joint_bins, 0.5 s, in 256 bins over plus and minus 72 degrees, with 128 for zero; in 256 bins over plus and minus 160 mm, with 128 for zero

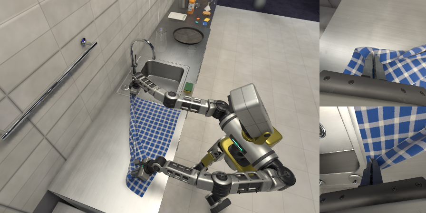R joints 97 32 97 42 81 73 146, 414 -713 63, 12 -21 -97, 65 75 -8, 3. L joints 96 -17 -115 39 -88 40 20, 636 -167 60, 58 -34 -74, -65 -74 -17, 5. Torso joints 403. Camera 699 195 1096, -31 -54 -78, -89 46 3

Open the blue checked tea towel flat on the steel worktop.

124 126 131 132 130 124 125 0 125 128 127 128 128 129 126 0 128
